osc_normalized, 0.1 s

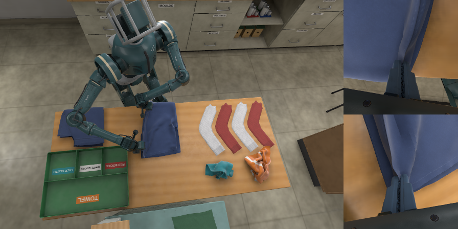R 465 -313 46, 22 33 -92, 55 74 40, 2. L 259 -104 45, 5 24 -97, -81 -56 -18, 2. Base. Camera 731 -428 1323, -24 31 -92, 66 75 8

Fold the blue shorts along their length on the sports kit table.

[-0.016, -0.010, -0.038, 0.011, -0.012, 0.000, 1.00, -0.014, -0.008, -0.026, 0.006, -0.003, -0.004, 1.00, 0.000, 0.000, 0.000]
